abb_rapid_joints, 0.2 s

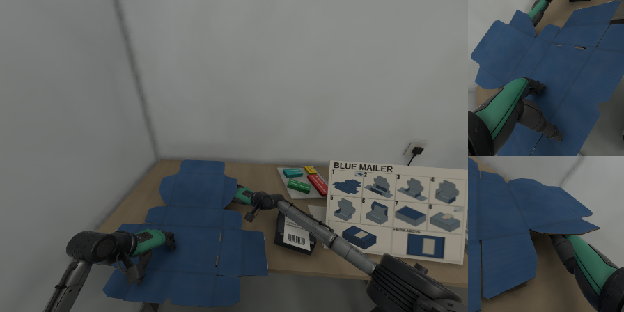R joints 52 27 -54 68 70 -27 -25, 658 -69 739, 27 24 -93, 70 61 36, 28, tips 55 104 75, 27 140 101, 4 153 102, -17 145 97, -40 123 85. L joints 6 18 -3 122 31 -86 -20, 435 190 771, -6 6 -100, -82 57 8, 96, tips 16 11 124, 21 -104 125, 4 -104 124, -13 -104 122, -28 -103 103. Torso joints 215. Base. Camera 163 -10 1289, 86 -9 -50, -9 -100 1
T_ROB_R: MoveAbsJ [51.8,27.1,-53.8,68.1,69.9,-26.9,-25.0], vmax, fine, tool0;
T_ROB_R: g_MoveTo 27.8;
T_ROB_R: Set_thumb [54.9,103.9,74.9];
T_ROB_R: Set_index [26.8,140.0,101.2];
T_ROB_R: Set_middle [4.0,153.4,101.8];
T_ROB_R: Set_ring [-17.4,145.0,97.3];
T_ROB_R: Set_little [-39.6,123.2,84.8];
T_ROB_L: MoveAbsJ [6.3,18.4,-2.9,122.1,31.1,-86.0,-19.5], vmax, fine, tool0;
T_ROB_L: g_MoveTo 96.0;
T_ROB_L: Set_thumb [15.5,10.7,123.5];
T_ROB_L: Set_index [21.2,-103.7,124.9];
T_ROB_L: Set_middle [4.4,-104.3,124.1];
T_ROB_L: Set_ring [-12.6,-104.5,122.0];
T_ROB_L: Set_little [-27.8,-103.1,102.9];
Set_torso [214.6];
Set_base [0.0,0.0,0.0];

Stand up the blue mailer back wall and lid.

T_ROB_R: MoveAbsJ [52.3,27.2,-54.0,68.7,72.1,-28.1,-27.4], vmax, fine, tool0;
T_ROB_R: Set_thumb [55.4,104.4,74.7];
T_ROB_R: Set_index [27.3,142.0,98.4];
T_ROB_R: Set_middle [4.0,153.3,102.4];
T_ROB_R: Set_ring [-17.4,145.1,97.2];
T_ROB_R: Set_little [-39.6,123.1,85.3];
T_ROB_L: MoveAbsJ [7.0,18.5,-3.9,119.9,30.5,-87.0,-19.4], vmax, fine, tool0;
T_ROB_L: Set_thumb [14.8,10.2,123.5];
T_ROB_L: Set_index [21.1,-103.8,125.2];
T_ROB_L: Set_middle [3.4,-104.9,126.2];
T_ROB_L: Set_ring [-12.5,-104.6,122.0];
T_ROB_L: Set_little [-27.7,-103.3,103.0];
